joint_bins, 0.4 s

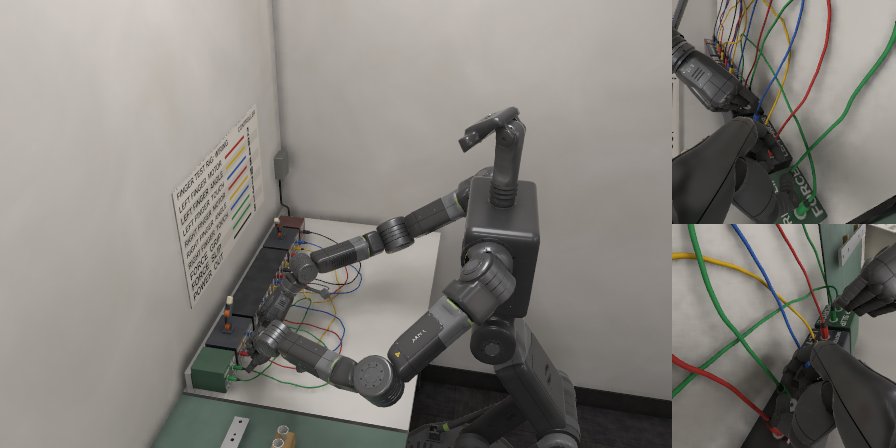R joints 53 2 -57 50 42 -46 -65, 632 19 33, 60 -23 -77, 5 97 -25, 1, tips 17 35 106, 21 57 108, 6 45 62, -10 43 56, -22 42 51. L joints 47 36 -53 72 73 -47 -88, 609 221 55, 61 16 -78, 0 98 20, 7, tips 17 -31 106, 18 -63 108, 6 -43 74, -10 -40 66, -21 -39 60. Torso joints 364. Base. Camera 70 1401 1296, 20 -83 -53, -97 -23 -1

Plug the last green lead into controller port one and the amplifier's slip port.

132 123 129 115 133 131 121 0 128 128 128 128 128 128 128 128 128 128 128 128 128 128 128 128 128 128 128 128 128 128 19 128 128 128 128 128 128 128 128 128 128 128 128 128 128 128 128 128 128 128
